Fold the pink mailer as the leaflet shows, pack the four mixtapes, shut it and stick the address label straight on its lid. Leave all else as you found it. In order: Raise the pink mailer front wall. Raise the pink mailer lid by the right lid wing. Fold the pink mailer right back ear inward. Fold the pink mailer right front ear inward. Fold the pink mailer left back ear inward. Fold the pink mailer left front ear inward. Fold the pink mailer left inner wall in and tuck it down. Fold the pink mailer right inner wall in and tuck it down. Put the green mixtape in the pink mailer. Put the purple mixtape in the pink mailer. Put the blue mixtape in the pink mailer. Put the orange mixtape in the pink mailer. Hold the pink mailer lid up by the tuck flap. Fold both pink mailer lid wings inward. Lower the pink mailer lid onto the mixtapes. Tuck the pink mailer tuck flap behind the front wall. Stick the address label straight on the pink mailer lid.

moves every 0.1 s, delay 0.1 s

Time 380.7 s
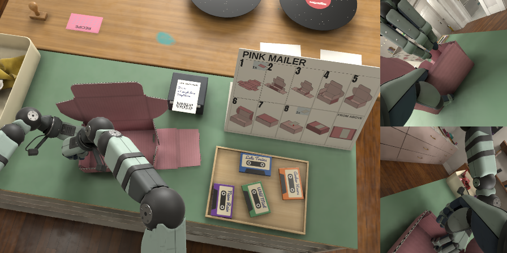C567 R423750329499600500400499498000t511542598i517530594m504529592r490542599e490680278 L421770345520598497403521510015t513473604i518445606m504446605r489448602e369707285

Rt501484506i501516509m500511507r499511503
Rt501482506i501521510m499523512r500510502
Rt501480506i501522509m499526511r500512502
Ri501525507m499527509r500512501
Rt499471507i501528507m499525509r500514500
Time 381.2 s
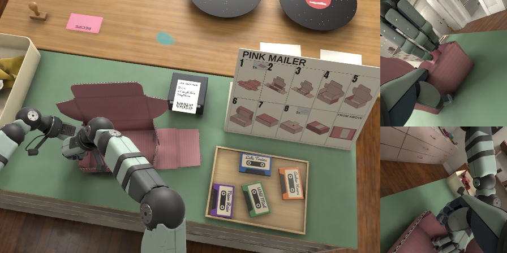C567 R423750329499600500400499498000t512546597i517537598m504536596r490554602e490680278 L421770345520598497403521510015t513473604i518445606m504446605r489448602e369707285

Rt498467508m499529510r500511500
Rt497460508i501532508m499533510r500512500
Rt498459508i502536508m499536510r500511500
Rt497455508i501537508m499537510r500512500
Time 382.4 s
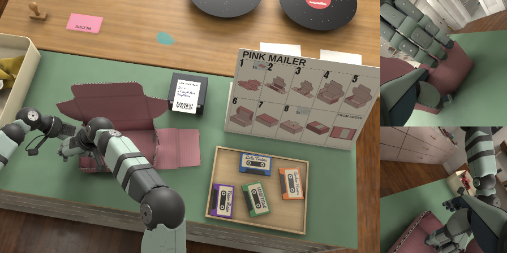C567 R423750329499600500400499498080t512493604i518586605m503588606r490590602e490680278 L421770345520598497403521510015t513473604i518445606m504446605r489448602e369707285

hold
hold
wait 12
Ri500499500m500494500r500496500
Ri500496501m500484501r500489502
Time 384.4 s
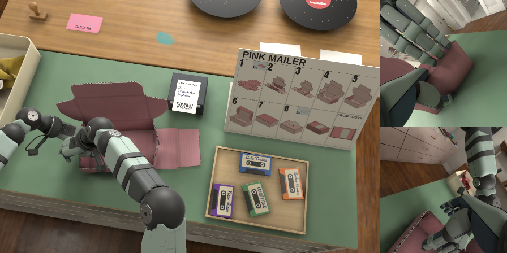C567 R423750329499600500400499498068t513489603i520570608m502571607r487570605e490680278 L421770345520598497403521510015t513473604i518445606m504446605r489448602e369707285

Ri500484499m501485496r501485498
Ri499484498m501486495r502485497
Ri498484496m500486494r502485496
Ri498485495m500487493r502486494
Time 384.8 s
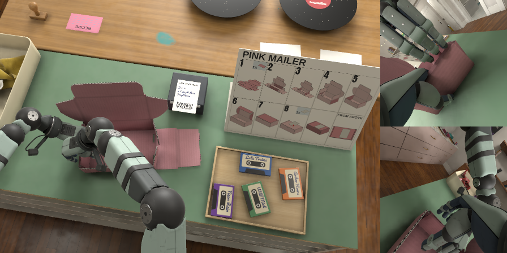C567 R423750329499600500400499498049t513489603i519550607m504551600r489551602e490680278 L421770345520598497403521510015t513473604i518445606m504446605r489448602e369707285

Ri498488495m500488492r502487493
Ri499491495m501489491r502487492
Ri499493496m501490491r501488492
Ri499495496m501491490r501489491
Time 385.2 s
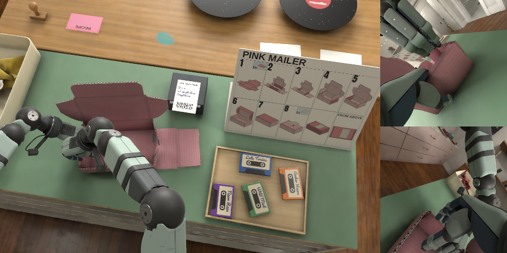C567 R423750329499600500400499498034t513489603i517536600m504536590r491534592e490680278 L421770345520598497403521510015t513473604i518445606m504446605r489448602e369707285

Ri499496496m500492489r501490490
Rm500492489r502491489
Ri500497496m500494489r501492489
Ri500497496m500495489r501494490
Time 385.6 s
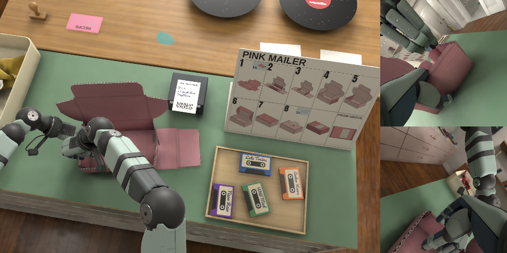C567 R423750329499600500400499498027t513489603i517531596m505527576r493522579e490680278 L421770345520598497403521510015t513473604i518445606m504446605r489448602e369707285

Ri500497496m500497491r500497492
Ri499498496m500499493r500499494
Ri499498496m500501495r500500495
Ri499498496m500502496r500501495
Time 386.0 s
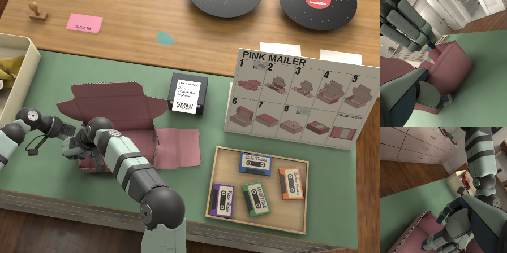C567 R423750329499600500400499498025t513489603i516528590m505524566r493519570e490680278 L421770345520598497403521510015t513473604i518445606m504446605r489448602e369707285

Ri500498496m500502496r500501496
Ri500498496m500502496r500501496
Ri500499496m500502496r500501496
Ri500499496m500503496r500502496
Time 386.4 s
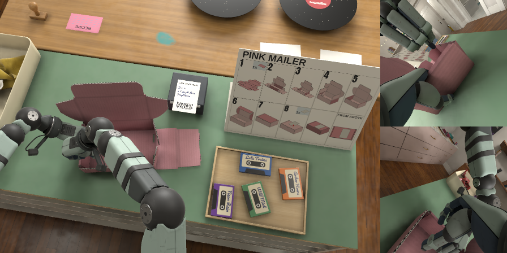C567 R423750329499600500400499498025t513489603i516526585m505527561r493520565e490680278 L421770345520598497403521510015t513473604i518445606m504446605r489448602e369707285

Ri500499496m500503497r500502496
Ri500499496m500503497r500502496
Ri500500496m500503497r500502496
Ri500500496m500503497r500502496
Ri500500496m500503497r500502496
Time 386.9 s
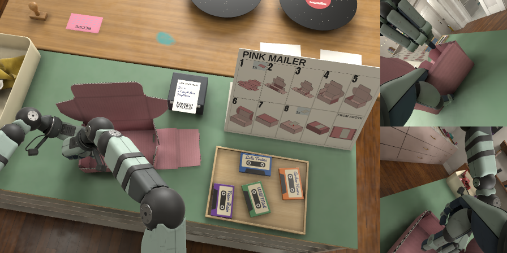C567 R423750329499600500400499498027t513489603i516525579m505532556r493523559e490680278 L421770345520598497403521510015t513473604i518445606m504446605r489448602e369707285

R501501498500500502500i500500495r499502496
R503502498500500504500r499503497
R504505499500500507500i500500496r499503497
R505507499500500509500i500501495r500503497
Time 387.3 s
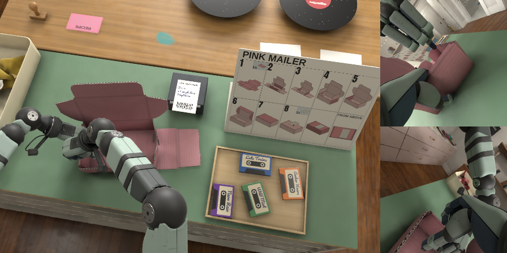C567 R423751329495600500400495498028t513489603i516525574m505534554r492526554e493682279 L421770345521598497403521510015t513473604i518445606m504446605r489448602e369707285

R505509498500500510500r500503497
R504510498500500510500i500501496r500503497
R503510498500500509500i500501496r500503498
R503509498500500508500i500501496
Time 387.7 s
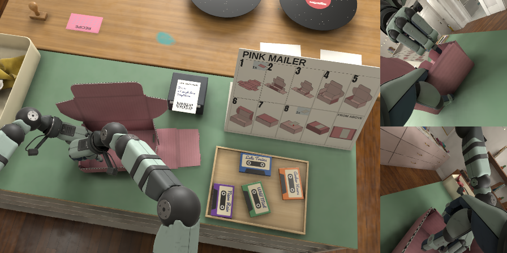C567 R424755329481598499402481498028t513489603i516526568m505534554r492530550e500688280 L421770345520598497403521510015t513473604i518445605m504446605r489448602e369707285

R502508499i500501496
R501507499i500502496
R500504499i501502496
Ri501502496
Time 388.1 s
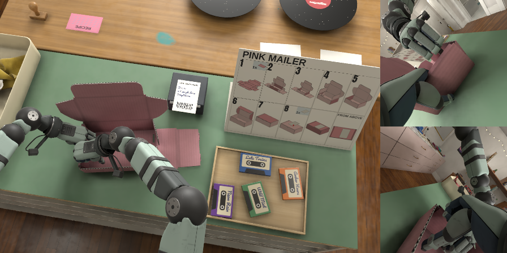C567 R425759329476597499403476498029t513489603i516528563m505534554r492532549e502691281 L421770345520598497403521510015t513473604i518445606m504446605r489448602e369707285

Ri501502496
Ri500502497
R500499499500500501500i500503497
R500501499500500503500i500503497
R500504499500500505500i500503497
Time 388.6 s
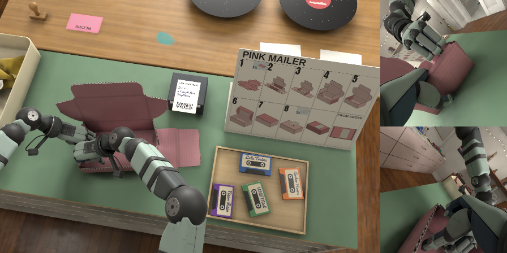C567 R425759329475597499403475498031t513489603i517532557m505534553r492532549e503692281 L421770345520598497403521511015t513473604i518445606m504446605r489448602e369707285

R501507500500500505500i500503497
R501508500500500504500
R500511499
R500514499m500499500 Lt500499500
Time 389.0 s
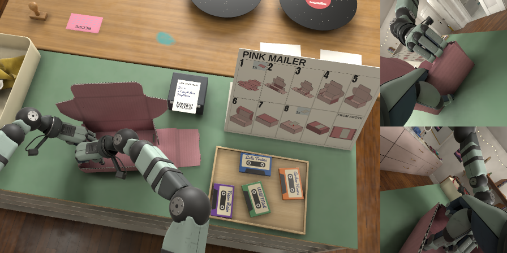C567 R424760329468595500405468498033t513489603i517535554m505534554r492532549e504695282 L421770345520598497403521510015t513473604i518445605m504446605r489448602e369707285

R500517499
R501519499
R501520499
hold
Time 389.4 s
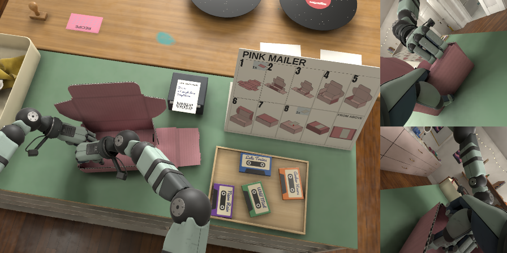C567 R424761329466594502406466497033t513489603i517535554m504533554r492532549e504696282 L421770345520598497403521511016t512474604i518445605m504446605r489448602e369707285

Rm500500499
R502519499m500501498
Rm501501497
Rm501501497 L499499501
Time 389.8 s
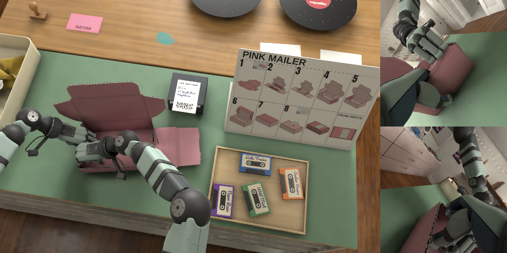C567 R424761329466594502406466497033t513489603i517535553m504534554r492532549e504696282 L421770345520598497403521511016t512474604i518445605m504446605r489448602e370707285

L499497500
Rm501498499 L499496501
Rm500497501 L499496501
Rm500497502
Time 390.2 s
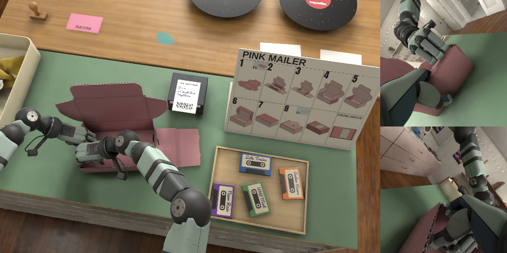C567 R424761329466594502406466497033t513489603i517535553m505534552r492532549e504696282 L421769345520598497403521511015t513473604i518445605m504446605r489448602e369706285

Rm499497504
Rm499499504 Lt500499500
Rm499502502
Rm500504499
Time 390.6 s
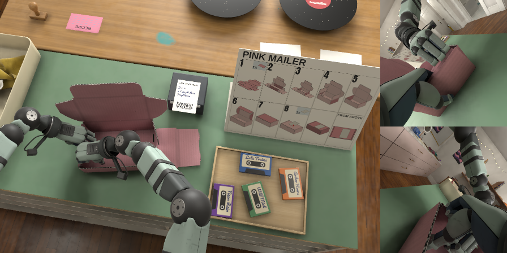C567 R424761330466594502406466497032t513489603i517535553m504531557r492532549e504696282 L421768345520598497403521511015t513474604i518445605m504446605r489449602e369706285

hold
Rm501502495 L500501502
Rm502501493 L500501503
Rm502500493
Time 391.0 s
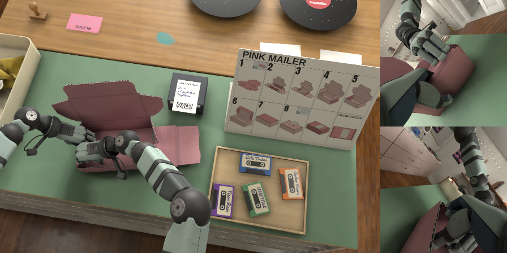C567 R424761329466594502406466497034t513489603i517535553m504537555r492532549e504697282 L421768345520598497403521511015t513474604i518446605m504446605r489449602e370707285

Rm502497495
Rm501494497
Rm500495499
R503517499m498496501
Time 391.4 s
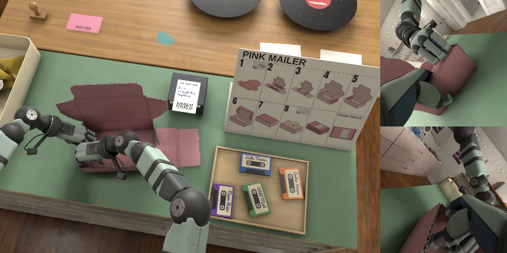C567 R424761329466594502406466497032t513489603i517535553m506533551r492532549e504696282 L421768345520598497403521511015t513473604i518445605m504446605r489448602e370707285

R503512498m497498505
R503504498m497501506
R502493498497500495500m498504505
R501482498498500494500m500506502
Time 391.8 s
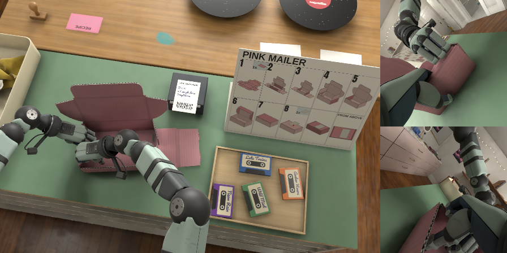C567 R425761330469595500405469498032t513489603i517535553m503531556r492532549e504694281 L421769346520598496403521511015t513473604i518445605m504446605r489448602e370707285

R501472497500500492500m502505500
R504473496500500492500m502501497
R505477498500500493500m501498497
R505485499500500495500
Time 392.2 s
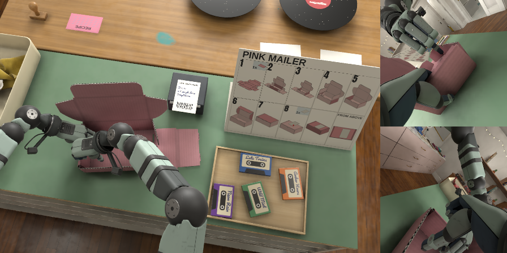C567 R426751329479598499402479498034t513489603i517535553m504536556r492532550e502684279 L421768346520598497403521511016t513474604i518445605m504446605r489448602e369706285

R503492500 L500500499
R501497499500500499500
hold
hold
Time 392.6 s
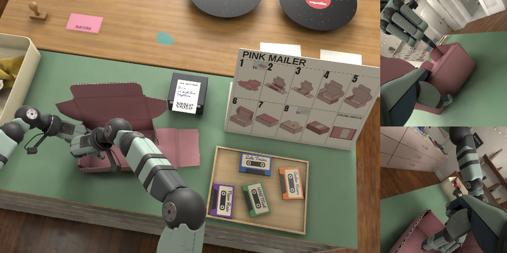C567 R427748329483598499402483498033t513489603i517535553m504534554r492532550e501682278 L421769346520598497403521511016t513474604i518445605m504446605r489448602e369706285

Rt500515502i500497515m500500521r499499520
Rt500512502i501510541m499531549r498524548
Rt500506501i502542549m499541546r498544549
Rt500497500i502553535m499549528r498549532
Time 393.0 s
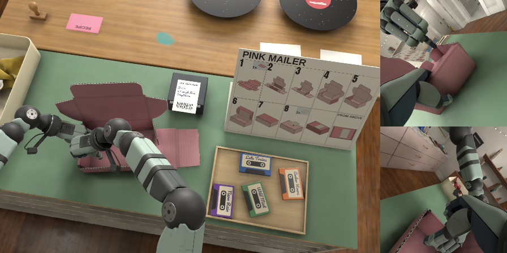C567 R427748329483598499402483498027t513500605i517535582m504543591r491537585e501682278 L421769346520598497403521511016t513474604i518445605m504446605r489448602e369706285

Rt500493500i500544511m500527507r499534508
Rt500492499i499522499m500518501r500520501
Rm500511500r500513499
Rt500496499
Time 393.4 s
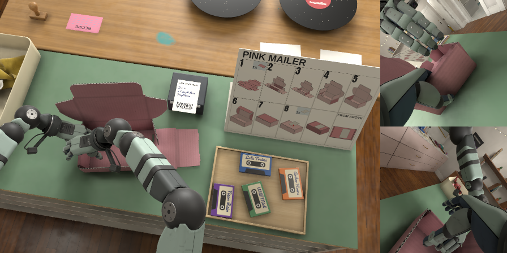C567 R427748329483598499402483498080t513492604i518588605m503584606r489584603e501682278 L421769346520598497403521510016t513474604i518445605m504446605r489448602e369706285

Rm500503499
R503499499500500499500t500505501i500498501m500498500r500499499
R511497501500500496500t500509501i500494500m500494499r500495500
R521494505501500492500t500511501i500491500m500491500r500492500
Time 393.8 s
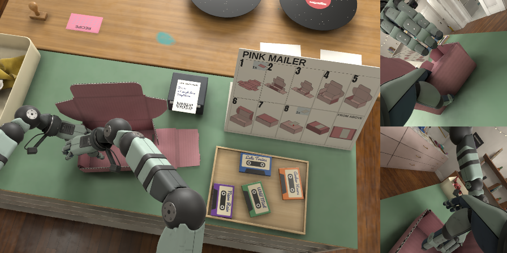C567 R428748329484599499401484498080t513493604i518586605m503588605r489588602e501681277 L421769346520598497403521510016t513474604i518445605m504446605r489448602e369706285

R532493510501500488500t500511500i500490500m500490500r500490500
R540494513500500488500t500510500i500490500m500489500r500489500
R545496513500500493500t500511500i500490500m500489500r500489500
R549499514500499497500t500506500i500490500m500489500r500489500
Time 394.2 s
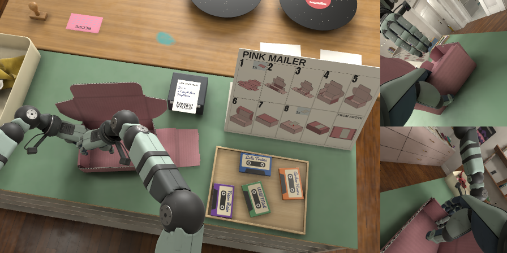C567 R442745334499600499400499498056t513506605i518573605m503575605r489576602e502677275 L421769346520598497403521510016t513474604i518445605m504446605r489448602e369706285

R550500516t500505500i500496500m500495500r500495500
R548500518500498500500t500503500i500497500m500495500r500495500
R545500519t500504500i500498500m500499500
R540503519499499500500t500499500i500499500r500499500
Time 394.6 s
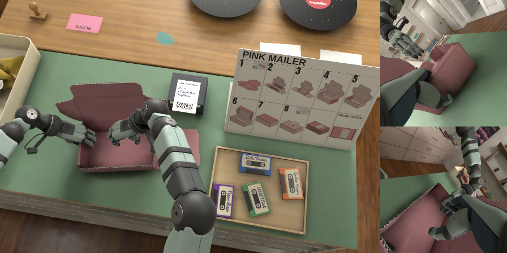C567 R463745342499600499400499496042t513512605i517566605m504567605r489568602e507683277 L421769346520598497403521510016t513474604i518445605m504446605r489448602e369706285

R530511517497499499500t500499500m500499500r500499500
R523519515495499499500t499500500
R514523510496500499500t500501500
R507526504
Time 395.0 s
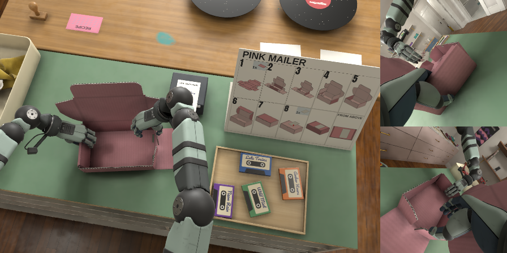C567 R476751349500600494400500495041t512512605i517566605m504566605r490566602e503699283 L421769346520598497403521510016t513474604i518445605m504446605r489448602e369706285

R502524499500500500500
R499520497500500500500
R499512497
hold
